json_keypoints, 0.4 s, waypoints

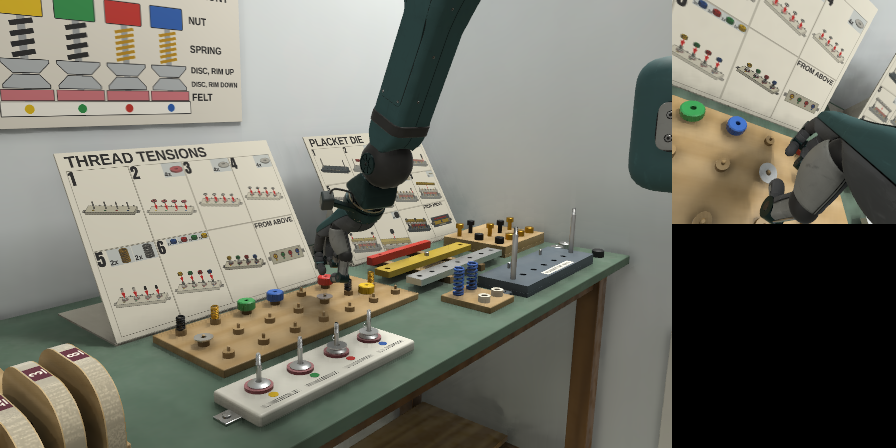R 692 -58 51, 4 13 -99, 95 -31 -1, 21, tips 16 21 107, 17 72 107, 6 43 74. Camera -17 574 341, 72 -66 -20, -68 -74 0
{"arm": {"points": [687.4, -74.3, 170.1, 672.0, -51.9, 51.4, 711.3, -64.5, 51.1], "thumb": [16.3, 21.5, 106.9], "index": [16.6, 72.1, 107.5], "middle": [6.4, 43.3, 74.4]}}

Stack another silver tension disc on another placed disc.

{"arm": {"points": [691.6, -76.8, 160.0, 677.3, -54.1, 41.3, 716.3, -66.9, 41.2], "thumb": [16.3, 21.3, 107.2], "index": [16.6, 71.9, 107.9], "middle": [5.7, 43.3, 74.1]}}
